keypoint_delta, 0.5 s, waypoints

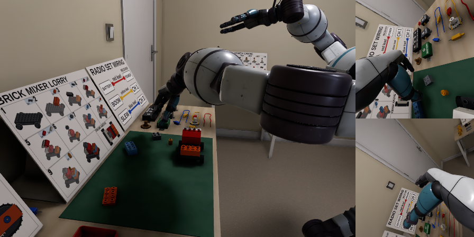R 224 -36 1108, -95 25 -17, -12 22 97, 119, tips 21 -14 152, 30 130 154, 6 130 155. L -66 325 857, -41 90 -18, 38 -1 -92, 49, tips 21 -10 153, 21 -105 155, 8 -54 92. Base. Camera 414, 1 35 94, 100 -4 0

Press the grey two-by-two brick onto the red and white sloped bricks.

R500500500t500500500i500500500 L499535500489499510499497504t500500500i500499500m500500499 B500500500
